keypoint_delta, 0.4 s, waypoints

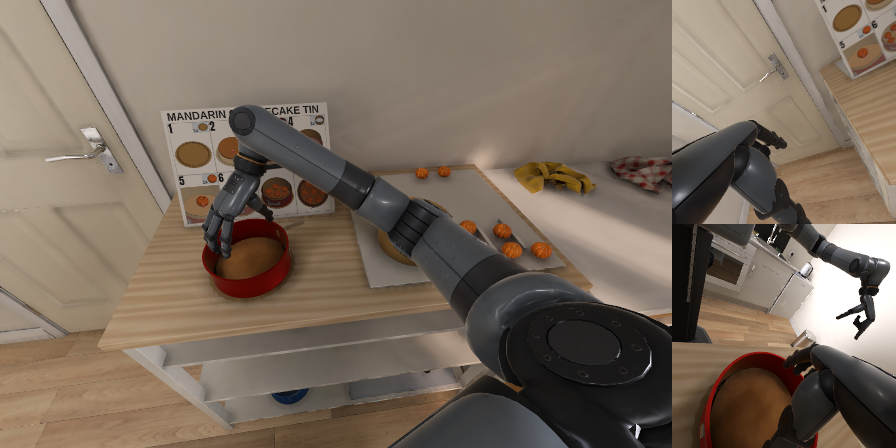R -194 414 412, 1 100 1, -62 1 -78, 96, tips 17 -18 119, 29 108 122, 6 110 122, -18 111 119. L -577 362 190, 1 100 0, 47 0 -88, 66, tips 17 11 123, 28 -100 125, 6 -44 75, -13 -40 67. Base. Head -28 43. Camera 516, 0 68 73, 100 0 0

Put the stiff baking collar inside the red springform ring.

R527529564504501493495499501t500501501i500502499m500501500r499500500 L500500499503500497498499505t500500500i501496499m500500500r500500500 B500500500 E500500
